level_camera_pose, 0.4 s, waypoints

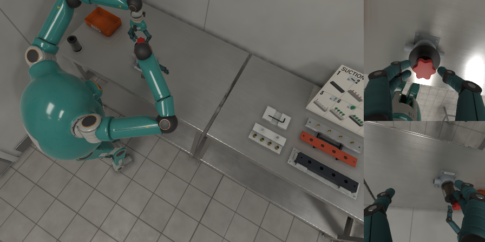R -104 932 667, 9 94 33, -96 -1 28, 122, tips 0 -71 145, 12 68 146, -12 68 146. L -191 983 894, -1 100 0, 93 1 -36, 53, tips 0 36 145, 12 -35 147, -12 -35 147. Base. Camera 2088, 4 92 38, 100 -4 0
R474733417509594533404499528122t500500500i500500500m500500500 L452746474499600500593501464053t500500500i500500500m500500500 B500500500

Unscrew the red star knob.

Rt500501499 L452746474499600500530500405054m500499500
